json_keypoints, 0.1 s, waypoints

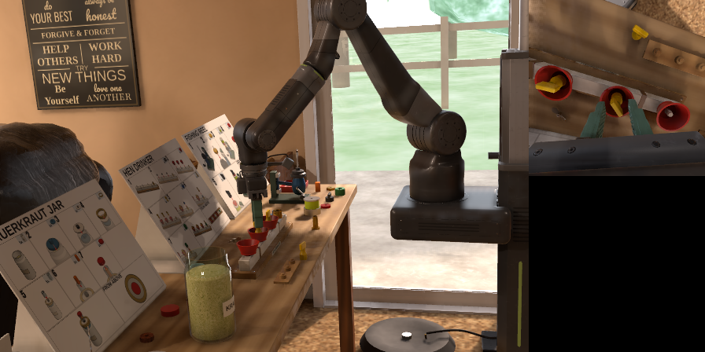R 477 292 899, 0 0 -100, -44 90 0, 33. Base. Camera -114 1857 1409, 33 -92 -23, -94 -32 -7
{"arm": {"points": [476.8, 292.0, 1018.7, 488.7, 268.0, 898.8, 465.2, 315.5, 898.7]}, "base": [0.0, 0.0, 0.000]}

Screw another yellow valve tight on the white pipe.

{"arm": {"points": [476.0, 291.8, 1018.0, 480.6, 282.8, 898.0, 471.9, 300.8, 898.0]}, "base": [0.0, -0.3, 0.000]}
